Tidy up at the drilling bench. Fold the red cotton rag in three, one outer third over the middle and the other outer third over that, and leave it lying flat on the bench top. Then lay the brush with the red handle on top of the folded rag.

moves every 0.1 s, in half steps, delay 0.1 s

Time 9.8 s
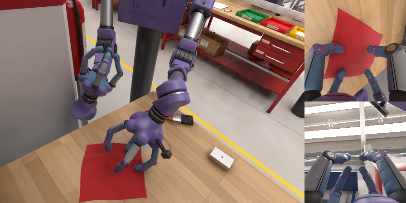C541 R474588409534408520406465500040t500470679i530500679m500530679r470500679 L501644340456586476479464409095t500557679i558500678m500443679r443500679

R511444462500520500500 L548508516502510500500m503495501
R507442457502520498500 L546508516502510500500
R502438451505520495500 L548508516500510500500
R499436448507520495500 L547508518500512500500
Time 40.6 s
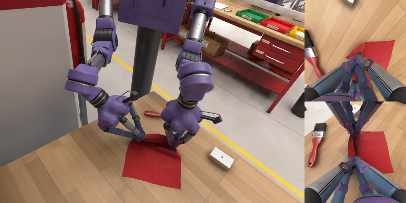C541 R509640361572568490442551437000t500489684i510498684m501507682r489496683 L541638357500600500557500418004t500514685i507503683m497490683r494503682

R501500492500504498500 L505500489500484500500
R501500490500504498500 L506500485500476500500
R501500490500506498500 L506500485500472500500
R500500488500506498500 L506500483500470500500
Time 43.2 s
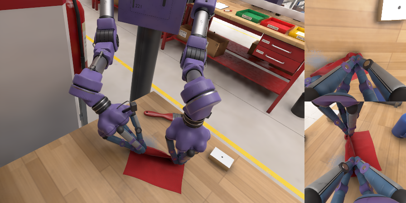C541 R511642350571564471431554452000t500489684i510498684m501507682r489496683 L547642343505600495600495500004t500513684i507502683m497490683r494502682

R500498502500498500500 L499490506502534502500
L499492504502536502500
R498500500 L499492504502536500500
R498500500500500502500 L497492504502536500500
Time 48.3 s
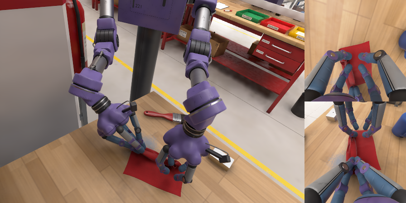C541 R510643350570565472431553452000t500490684i510498684m501507682r489496683 L541642332495600492526493404033t500526679i526500679m500474679r474500679

L500500500
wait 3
L502492500498488500500t500499499i498500499m500502499r502500499
L502484500498476502500t500494497i492500496m500508496r508500496
L502482500498468502500t500498499i496500498m500504498r503500498
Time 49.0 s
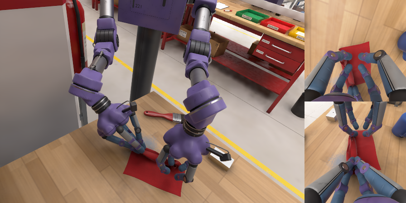C541 R510643350570565472431553452000t500490684i510498684m501507682r489496683 L541641332496599491534493406028t500524678i524500678m500476677r476500677

L504484501498464500500t500494498i490500496m500509496r509500496
L504488503498462500500t500490495i485500492m500514493r514500493
L503488506498460500500t500489494i484500491m500516491r516500491
L503490508498460500500t500507503i510500505m500491505r491500505
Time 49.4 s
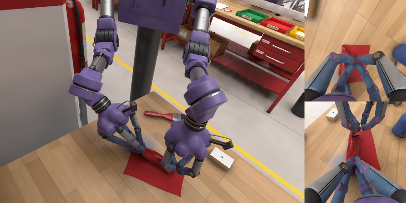C541 R510643350570565472431553452000t500490684i510498684m501507682r489496683 L542637332498599488558491419006t500514673i510501671m500489671r489501671

L503492510498462500500t500510506
L503492512496462501500t500509505
L504494516496462499500
L502496518496460499500
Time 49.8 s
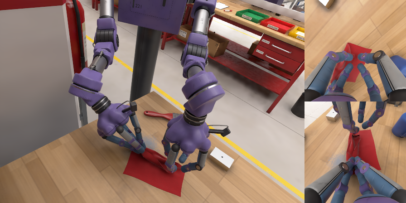C541 R510643350570565472431554452000t500490684i510498684m501507682r489496683 L543636335502599485578489439029t500525679i524500678m500476678r476500678

L502498518496460499500
L502500516496462499500
L502502516496464499500
L500504516496468499500
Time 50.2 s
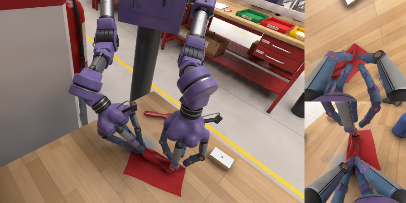C541 R510643350570565472431554452000t500490684i510498684m501507682r489496683 L544636338507598482592487464029t500525679i524500678m500476678r476500678

L500506516498476496500
L501504510498486498500
hold
hold
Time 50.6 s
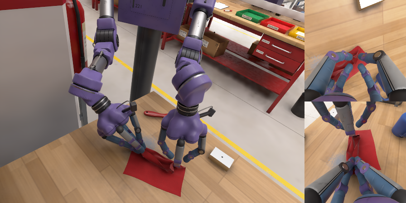C541 R510643350570565472431553452000t500490684i510498684m501507682r489496683 L544636340510598481596486476029t500525679i524500678m500476678r476500678

hold
hold
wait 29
L498500498502496500500
L496502497502490502500
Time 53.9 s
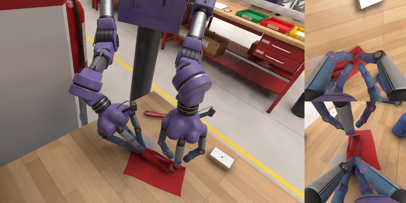C541 R510643350570565472431553452000t500490684i510498684m501507682r489497683 L544636340510598482596486476029t500525679i524500678m500476678r476500678

L493502495503482506500
L493502493501476508500
L491502493503470510500
L491504493503468512500
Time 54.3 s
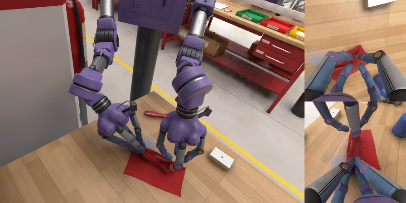C541 R510643350570565472431553452000t500490684i510498684m501507682r489497683 L542637339508599486599491492029t500525679i524500678m500476678r476500678

Rr546503465 L491502491503468512500
L491504491503470510500
L491504491503470510500
L491504491503470510500
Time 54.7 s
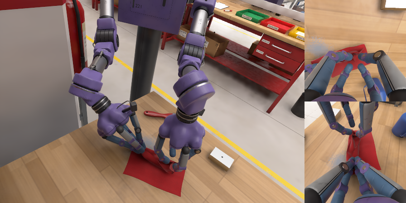C541 R510643350570565472431553452000t500490684i510498684m501507682r489497683 L540638337503599489599498515029t500525679i524500678m500476678r476500678

L493504493503472510500
L493506495501476510500
L496512497501482506500
L496520497501490504500
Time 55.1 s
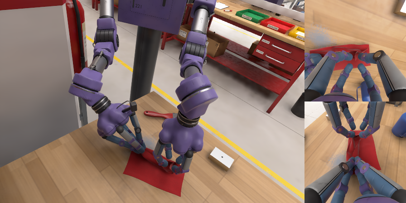C541 R510643350570565472431553452000t500490684i510498684m501507682r489497683 L538639336499600491595504532029t500525679i524500678m500476678r476500678

L498522498
L500524500
L500514500
hold
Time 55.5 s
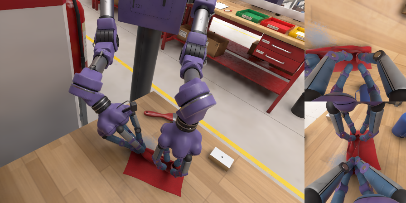C541 R510643350570565472431553452000t500490684i510498684m501507682r489497683 L538644336498600492594504533029t500525679i524500678m500476678r476500678

L500500500
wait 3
Lt500495500i496500500m500504500r504500500
hold
Lt500495500i496500500m500504500r504500500
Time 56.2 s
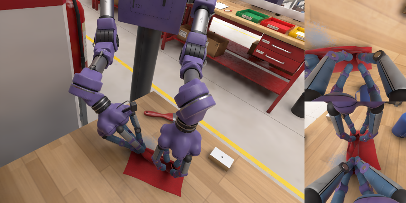C541 R510643350570565472431553452000t500490684i510498684m501507682r489497683 L538644336498600491594505533025t500522679i523500679m500477679r477500679

Lt500495500i495500500m500505500r504500500
Lt500495500r504500500
Lt500495500i495500500m500505500r505500500
Lt500495500i495500500m500505500r505500500
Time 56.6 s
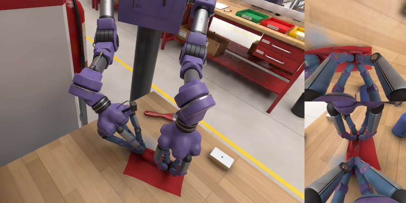C541 R510643350570565472431553452000t500490684i510498684m501507682r489497683 L538644336498600491594505533014t500516679i518500679m500483679r482500679

Lt500495500i495500500m500505500r505500500
Lt500495500i495500500m500505500r505500500
Lt500495500i494500500m500506500r505500500
Lt500494499i493500499m500506499r506500499
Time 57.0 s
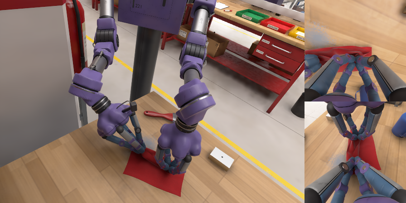C541 R510643350570565472431553452000t500490684i510498684m501507682r489497683 L538644336498600491594505533004t500511680i513500680m500487680r487500680

Lt500492499i491500500m500508500r507500499
Lt500492500i491500500m500509500r509500500
Lt500492499i489501498m500510499r510501500
Lr512501497
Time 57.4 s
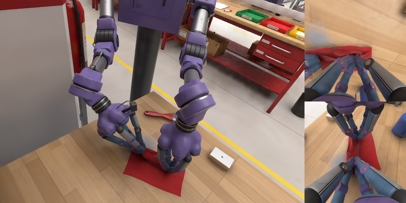C541 R510643350570565472431553452000t500490684i510498684m501507682r489497683 L538644336498600491594505533001t500509683i512499684m500488684r487499683

Lt500480489i473501486m500526486r525501485
Lt500469482i459500474m500540474r540500473
Lt500463477i450500465m500548466r547500464
hold
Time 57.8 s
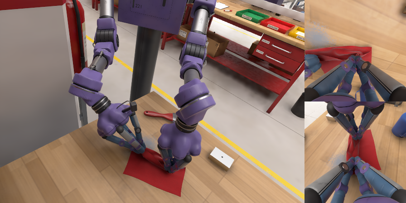C541 R510643350570565472431553452000t500490684i510498684m501507682r489497683 L538644336498600491594505533000t500509683i511501684m500494682r489502684

Lm500543468
hold
hold
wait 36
R500498502 L504490503501500504500
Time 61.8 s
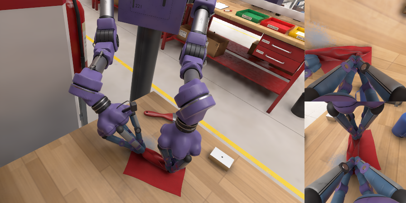C541 R510643350570565472431553452000t500490683i510498684m501507682r489497683 L538644336498600491594505533000t500510683i510502684m499496681r489503684

R501496504500498500500 L511478505501500510500
R503496506 L519470508504500514500
R501496506500496500500 L523472509504500516500
R501496508502494500500 L526474515504502520500
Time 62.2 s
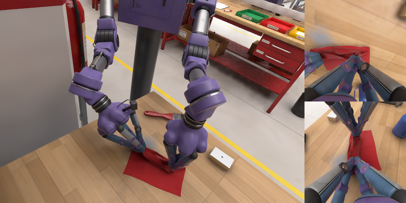C541 R510642351571565473431553451000t500490683i510498684m501507682r489497683 L541638337490599493593512533000t500510683i510502684m499496681r489503684

R501494508500494502500 L533476520503500522500
R501494510500494502500 L537482526503500524500
R503496512500494500500 L540488529503502526500t500495496i495498495m501498498r505497495
R501496510500492500500 L538496533502502528500t500497495i496499495r505498495
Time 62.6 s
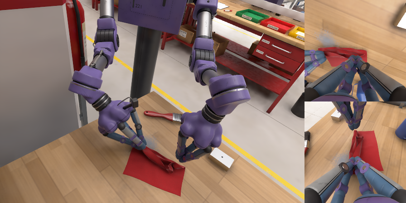C541 R511641353571566476433553448000t500490683i510498684m501507682r489497683 L548634343474596494591526533000t500510684i511501684m499494682r488502684

R501496510500492500500 L535504536500500530500m502499497r505499495
R501496508500492500500 L529512535502500528500m501501497r506500496
R503500508502494500500 L524516529503502524500t500494497i491501495m501505496r509500495
R503500506502494500500 L517518524502502518500t500493496i489501494m501507495r511500494
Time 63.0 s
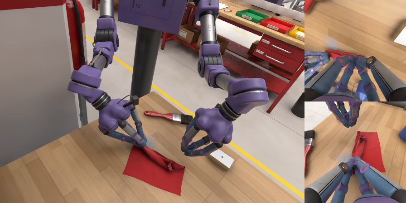C541 R511640355573566480436553444000t500490683i510498684m501507682r489497683 L553636349457590494584543533000t500510680i513500682m500491680r487500682

R501498506500494500500 L513518521502502512500
R501498504 L505514511m500507496r510500495
L502506504502500504500t500494497
Li490501495
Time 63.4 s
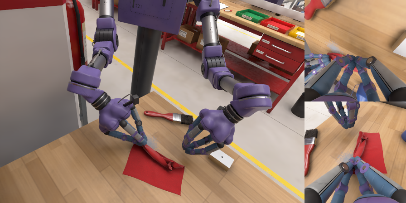C541 R511640356573566481438553443000t500490683i510498684m501507682r489497683 L554638352452587495582547532000t500510680i512500682m500491679r488500681

R500500500 Lr509500495
Li491502495
hold
Lt500495497m500506497
Li491501495
hold
Lt500495497m500506496r509500495
Lm501506496
Li491502495r508500495
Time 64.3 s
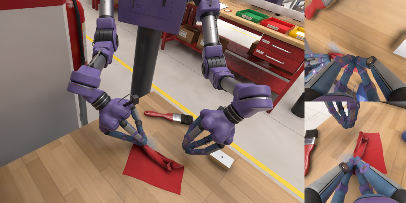C541 R511640356573566482438553443000t500490683i510498684m501507682r489497683 L555638352451587495582547533000t500510680i513500681m500491679r488500681

hold
Li492502495r508500496
hold
Lm500505497
Lt500496497r508499496
Li492501496
hold
Lm501505497
Lr507500496
hold
hold
Li492502496
hold
Li493502496
Lm500504497
Lr507499496
hold
Lt500496497
hold
Lr506500497
hold
Lt500496498m501504498
Li494501496
hold
Lt500497498
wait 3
Rt500536477 Lm500504498
hold
hold
L493498493498498496500t500500499i497501498m500501499r502499498
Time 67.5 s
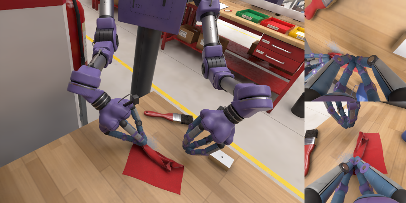C541 R511640356573566482438553443000t500491683i511498684m501507682r489497683 L555638352451587495582547533000t500510678i513501680m501491678r488500680

L484494484493498491500t500509500i507501499m500490500r492499499
L475488475488496487500t500519501i517501500m500480501r482499500
L470484470486494484500t500519500i519501500m500479500r480499500
L468486468486492482500i514500501m500486501r486500501
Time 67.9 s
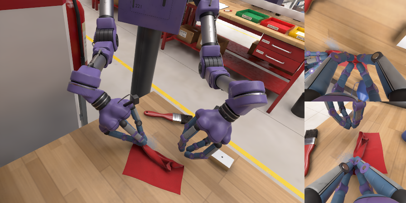C541 R511640356573566482438553443000t500491683i511498684m501507682r489497683 L550636347459590488584543532033t500527679i526502679m501475678r474499679

L465490466486492482500t500503500i505500500r495500500
L465494464486492482500i500499500m500499501
L465494464483492480500r502500499
L463496466483492480500t500499500i498499500m500501500
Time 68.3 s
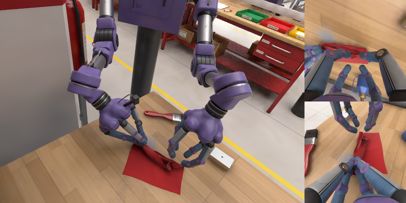C541 R511640356573566482438553443000t500491683i511498684m501507682r489497683 L544635339472593477588535533041t500530679i531501679m501469679r469499679

L463498466484492482500t500499500m500502500r502501500
L470500470486494484500t500499500
L477500477488494485500t500499500r502500500
L486500486491496491500t500499500i499500500
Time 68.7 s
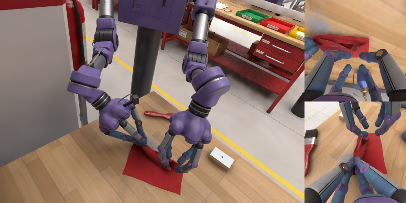C541 R511640356573566482438553443000t500491683i511498684m501507682r489497683 L538634333484593467590527534039t500529679i530501679m501471679r471500679

L493500495496498497500r501500500
hold
Lt500499500i499499499m499501500r501500500
hold
hold
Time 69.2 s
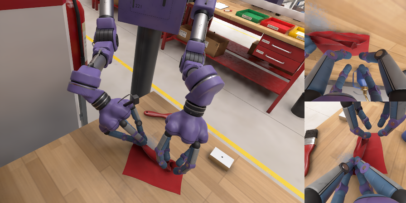C541 R511640356573566482438553443000t500491683i511498684m501507682r489497683 L537634332486593465590527534036t500528679i528500678m500472679r472500679

hold
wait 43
L500504500500506500500
L498508502502512500500
L501512504502520498500
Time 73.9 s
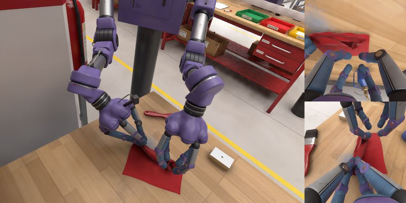C541 R511640356573566482438553443000t500491683i511498684m501507682r489498683 L537635332484593466592526530036t500528679i528500678m500472679r472500679

L501514504502526498500
L501518504504528498500
L501518504504526499500
L499522504502522500500
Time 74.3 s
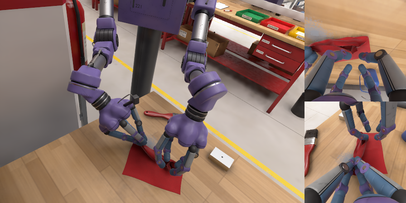C541 R511640356573566482438553443000t500491683i511498684m501507682r489498683 L537638333480594472596524513036t500528679i528500678m500472679r472500679

L499524504500516500500
L498528502500508500500
L500528502500504500500
L500518502
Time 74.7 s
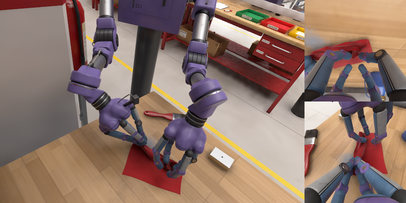C541 R511640356573566482438553443000t500491683i511498684m501507682r489498683 L536644334478594474597524505036t500528679i528500678m500472679r472500679

L500506500
hold
hold
L500500500
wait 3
L502504502t500496500i496500500m500505500r505500500
L502506504
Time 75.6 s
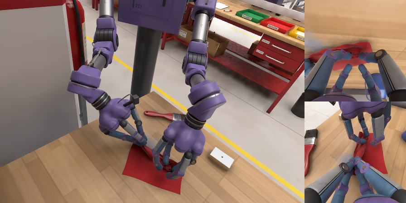C541 R511640356573566482438553443000t500491683i511498684m501507682r489498683 L536645334478594474597524505034t500527679i527500678m500473679r473500679

L502508504t500496500i496500500m500505500r505500500
L502506504t500496500i496500500m500505500r506500500
L504506503t500496500i496500500m500505500r506500500
L504504503t500496500i496500500m500505499r506500499
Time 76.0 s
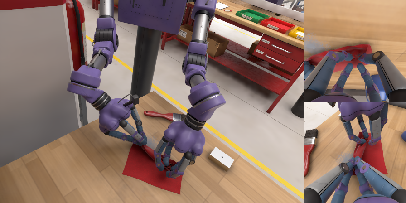C541 R511640356573566482438553443000t500491683i511498684m501507682r489498683 L537646335478594473597524505022t500521679i522500679m500479679r480500679

L504502503t500495500i496500500m500506499r506500499
L505502505i496500500m500505500r506500500
L505502505t500495500i496500500m500504500
L502502504t500495500i495500500m500505500r505500500
